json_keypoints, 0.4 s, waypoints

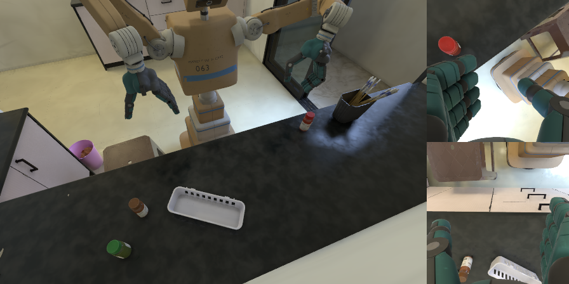R 350 -340 1074, 0 0 -100, 0 100 0, 156, tips 0 -96 181, 43 93 184, 14 93 184, -14 93 184, -43 93 184. L 399 323 1063, 11 -38 -92, -55 -79 26, 66, tips 0 48 180, 43 -44 183, 14 -44 183, -14 -44 183, -43 -44 183. Camera 993 -283 1615, -58 18 -80, 33 94 -3
{"right": {"points": [350.2, -339.9, 1193.9, 350.3, -427.9, 1073.7, 350.2, -251.5, 1074.0], "thumb": [0.0, -95.8, 180.6], "index": [42.7, 92.8, 183.7], "middle": [14.2, 92.8, 183.7], "ring": [-14.2, 92.8, 183.7], "little": [-42.7, 92.8, 183.7]}, "left": {"points": [385.4, 369.3, 1172.8, 375.4, 289.4, 1074.0, 422.5, 357.4, 1051.4], "thumb": [0.0, 47.6, 179.6], "index": [42.7, -43.9, 183.0], "middle": [14.2, -43.9, 183.0], "ring": [-14.2, -43.9, 183.0], "little": [-42.7, -43.9, 183.0]}}

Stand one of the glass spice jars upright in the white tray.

{"right": {"points": [350.6, -339.4, 1194.0, 350.8, -427.5, 1073.9, 350.8, -251.1, 1074.1]}, "left": {"points": [440.4, 415.8, 1134.6, 435.9, 322.2, 1047.3, 507.6, 374.2, 1033.8], "thumb": [0.0, 49.6, 180.6], "index": [42.7, -45.9, 184.0], "middle": [14.2, -45.9, 184.0], "ring": [-14.2, -45.9, 184.0], "little": [-42.7, -45.9, 184.0]}}
